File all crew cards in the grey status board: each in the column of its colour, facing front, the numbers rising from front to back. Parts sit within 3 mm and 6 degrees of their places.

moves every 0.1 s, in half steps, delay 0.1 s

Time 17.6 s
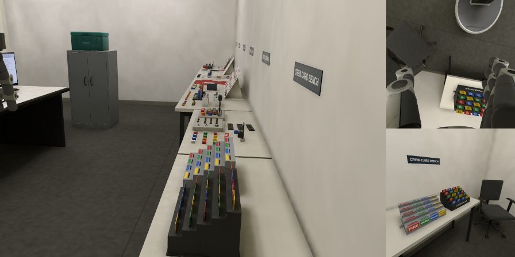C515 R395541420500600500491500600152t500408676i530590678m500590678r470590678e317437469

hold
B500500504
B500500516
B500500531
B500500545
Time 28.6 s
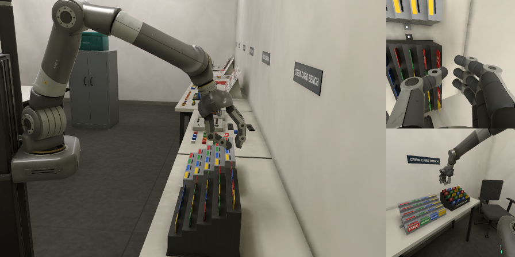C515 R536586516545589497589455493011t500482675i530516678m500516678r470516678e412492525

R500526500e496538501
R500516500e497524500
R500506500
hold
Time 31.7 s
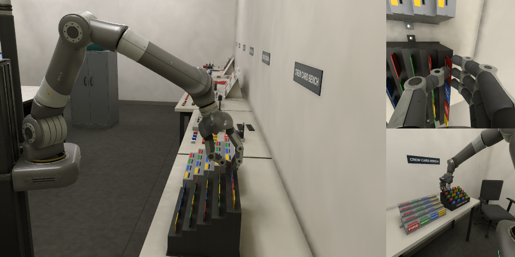C515 R536600516537593497593463492000t500487676i530510678m500510678r470510678e419502523

R506462500502500531500t500511495i500495498m500495498r500495498
R504458502502500526500i500495498r500495498
R501450501501500516500m500495498
R500448506
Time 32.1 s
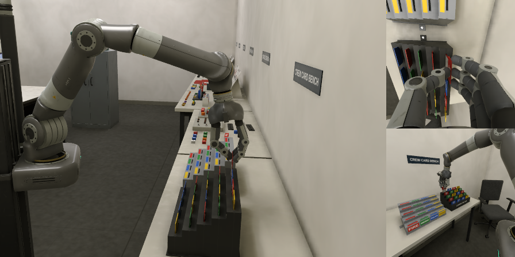C515 R537591516518598499598482492000t500488675i530509677m500509677r470509677e428507523

R495460527500500500500
R489478552
R482496580
R478506598
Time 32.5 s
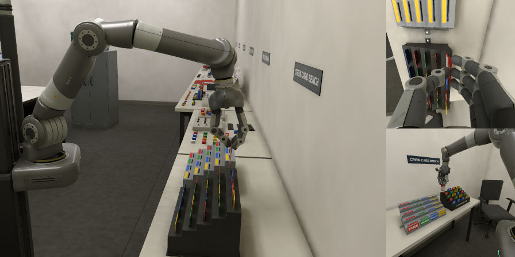C515 R535584524517599498598483492000t500488675i530509677m500509677r470509677e425504528

R477512607e486488529
R477514607
R477518604
R476518605
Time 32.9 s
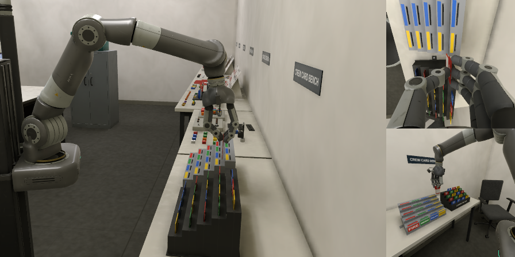C515 R530587548517599498598483492000t500488675i530509677m500509677r470509677e422501535

R476516605
R477516604
R479516606
R477518607
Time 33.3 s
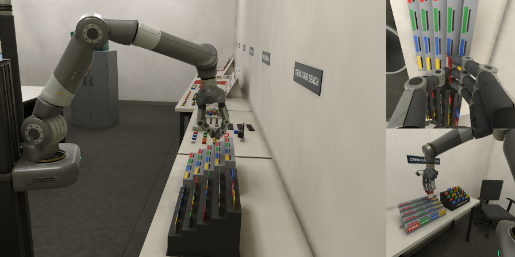C515 R525591571517599498598483492000t500488675i530509677m500509677r470509677e422501543

R476518605
R476518605e515510530
R477520604
R479522600
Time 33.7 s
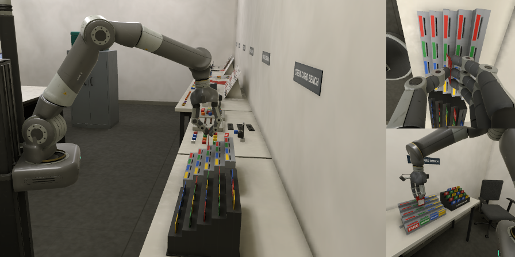C515 R520595595517599498598483492000t500488675i530509677m500509677r470509677e425503550

R481526587
R486528566
R492526535
R497522514
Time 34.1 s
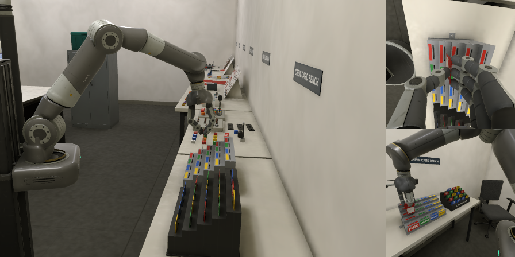C515 R516601612517599498598483492000t500488675i530509677m500509677r470509677e429506557

R500514503
R500504500
hold
hold
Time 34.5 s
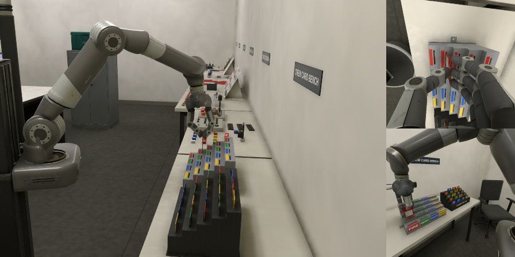C515 R516604613517599498598483492000t500488675i530509677m500509677r470509677e429506557

hold
hold
R500510500
R501520499
R499526499500498497500
